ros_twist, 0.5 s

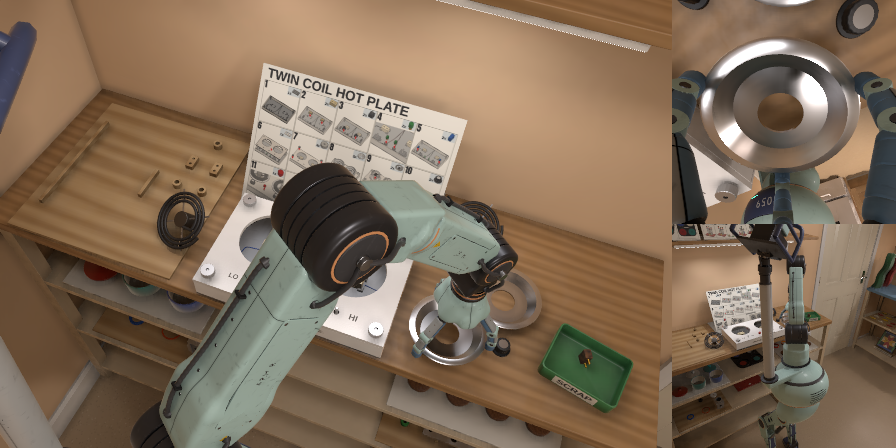R 367 -283 67, 0 0 -100, -89 -46 0, 138, tips 0 -81 146, 66 36 147, -66 36 147. Base. Camera -177 -218 1030, 57 17 -80, 35 -94 5

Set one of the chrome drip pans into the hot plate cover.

twist: {linear: {x: 0.061, y: 0.188, z: 0.076}, angular: {x: -0.02, y: 0.00, z: 1.52}}
gripper: {position: 0.124}
thumb: {thumb_x: 0.000, thumb_y: 0.000, thumb_z: 0.000}
index: {index_x: 0.000, index_y: 0.000, index_z: 0.000}
middle: {middle_x: 0.000, middle_y: 0.000, middle_z: 0.000}
cmd_vel: {linear: {x: 0.000, y: 0.000}, angular: {z: 0.000}}
